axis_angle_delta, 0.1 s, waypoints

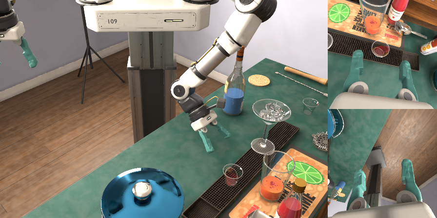R 493 -298 457, 0 0 -100, 0 -100 0, 72. L 444 214 151, 52 55 -66, 73 -69 0, 72. Camera 1167 49 824, -80 0 -60, 1 100 -1

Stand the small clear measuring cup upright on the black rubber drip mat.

right position: 0.0 0.1 0.0; rotation: -0.37 -0.93 0.01 0.1
left position: 0.0 0.0 0.9; rotation: 0.72 -0.14 0.68 0.3; gripper: 7.2
